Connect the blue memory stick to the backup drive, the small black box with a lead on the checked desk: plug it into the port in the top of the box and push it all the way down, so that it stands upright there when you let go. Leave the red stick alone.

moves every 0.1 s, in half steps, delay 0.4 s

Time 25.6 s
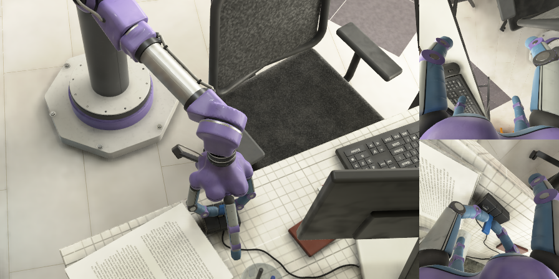C558 R523807394507596473597500526010t500486662i616500677m499515663r384500677 L641781622500600500448500415196t500610679i610500679m500390679r390500679

Rt500504497
R500504500
R500506500
R500506500t500505497i501500500r499500500
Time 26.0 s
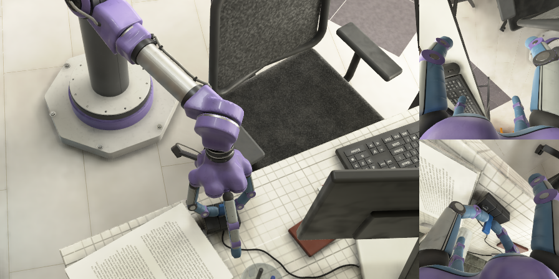C558 R523807394508595470597500526011t500485663i615500677m499516663r385500677 L641781622500600500448500415196t500610679i610500679m500390679r390500679

R500508500t500506496m501491494
R500510502t500507495m501490493
Rt500508495m501488492
R500500500t500508495m501487492
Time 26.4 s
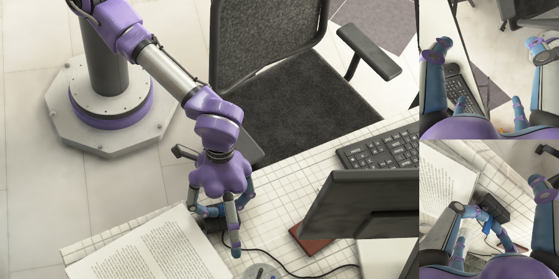C558 R523808394508595470597500526011t500485662i615500677m499516663r385500677 L641781622500600500448500415196t500610679i610500679m500390679r390500679

hold
hold
hold
hold
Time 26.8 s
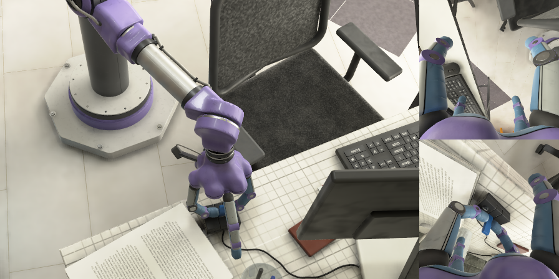C558 R524808394508595469597500526010t500486662i616500677m499515662r384500677 L641781622500600500448500415196t500610679i610500679m500390679r390500679

hold
Rt500504497m500493496
R498502502t500500499m500499500
Rt500498500m500502500
Rt500496500m500504500
Rt500491500i509500496m501509499r491500496
Rt500491500i517500491m501509499r483500491
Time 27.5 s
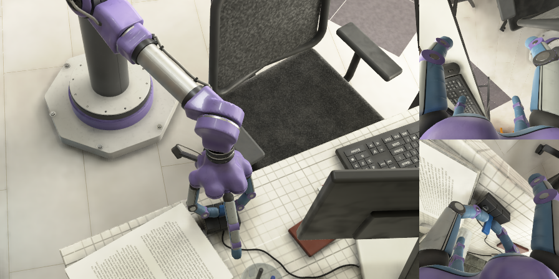C558 R524808394508595470597500526011t500485662i616500677m499516663r384500677 L641781622500600500448500415196t500610679i610500679m500390679r390500679

Ri520500488m501506500r479500487
Rt500498501i519500487m500502501r482500487
R502494498t500500501i514500489r488500491
R502486500i509500493r491500493
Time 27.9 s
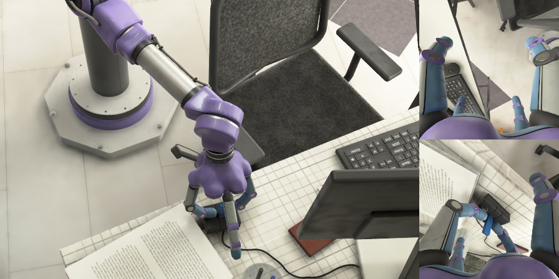C558 R523808394508595470597500526027t500476662i624500674m500523662r376500674 L641781622500600500448500415196t500610679i610500679m500390679r390500679

R501474504t500501500i505500496
R496460509
R495446513r499500499
R492434519
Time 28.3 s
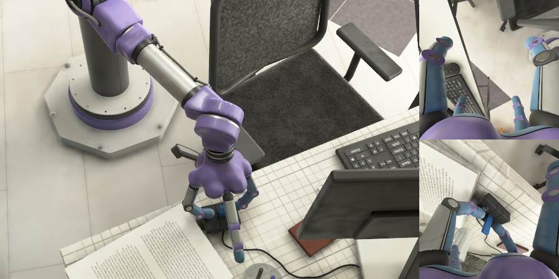C558 R524807394508595470597500526031t500475663i643500660m500525663r357500660 L641781622500600500448500415196t500610679i610500679m500390679r390500679

R493428523
R493426527r498500498
R492434529r498500498
R493450527
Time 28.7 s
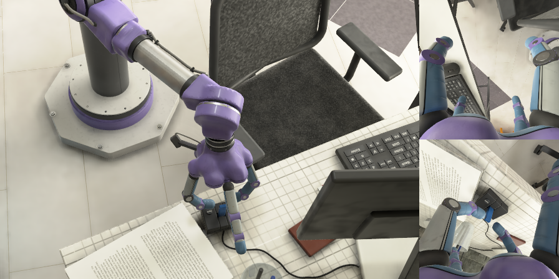C558 R523796397509595469597500526030t500475663i646500658m500525663r355500659 L641781622500600500448500415196t500610679i610500679m500390679r390500679

R494468519
R498486510r497500497
hold
hold
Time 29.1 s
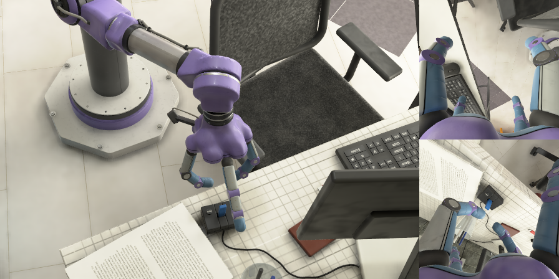C558 R521782403509595469597500526030t500475663i646500658m500525663r356500659 L641781622500600500448500415196t500610679i610500679m500390679r390500679

hold
hold
hold
hold
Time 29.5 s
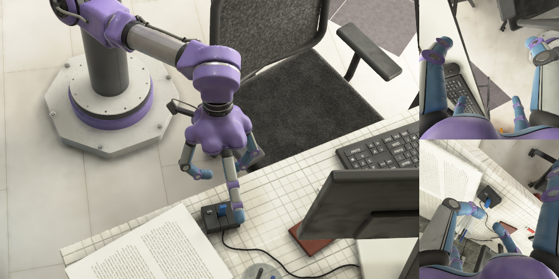C558 R521780404508595470597500526030t500475663i646500658m500525663r356500660 L641781622500600500448500415196t500610679i610500679m500390679r390500679

hold
hold
hold
hold
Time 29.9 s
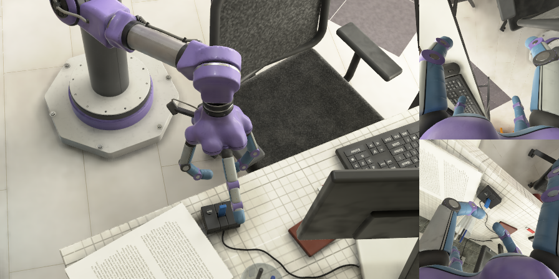C558 R521780404508595470597500526030t500475663i646500658m500525663r356500660 L641781622500600500448500415196t500610679i610500679m500390679r390500679

hold
hold
hold
hold
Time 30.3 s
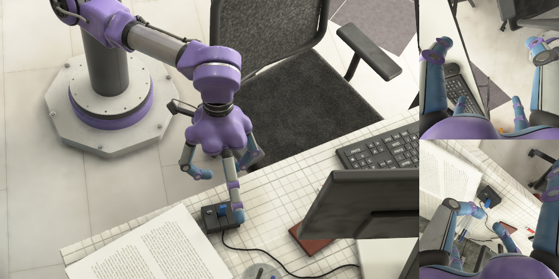C558 R521780404508595470597500526030t500475663i646500658m500525663r356500660 L641781622500600500448500415196t500610679i610500679m500390679r390500679

done
